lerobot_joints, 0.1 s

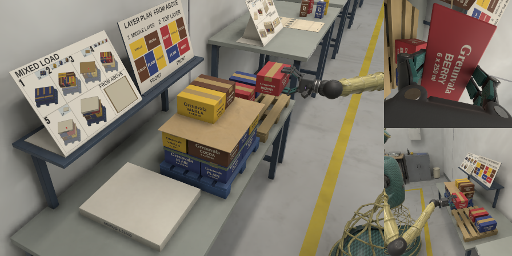R joints 41 49 115 126 -28 56 -8, 750 -99 291, 97 23 -2, 2 0 100, 92. Torso joints 608. Base. Camera 65 1311 1040, 55 -61 -56, -74 -67 0
{"j1.pos": 41.3, "j2.pos": 48.5, "j3.pos": 114.6, "j4.pos": 126.3, "j5.pos": -27.7, "j6.pos": 55.9, "j7.pos": -8.0, "grip.pos": 82, "t1.pos": 607.7, "forward.pos": 0.0, "left.pos": 0.0, "turn_left.pos": 0.0}

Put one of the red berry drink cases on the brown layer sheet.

{"j1.pos": 43.1, "j2.pos": 43.5, "j3.pos": 113.6, "j4.pos": 127.9, "j5.pos": -28.0, "j6.pos": 61.1, "j7.pos": -10.9, "grip.pos": 60, "t1.pos": 607.7, "forward.pos": 0.0, "left.pos": 0.0, "turn_left.pos": 0.0}
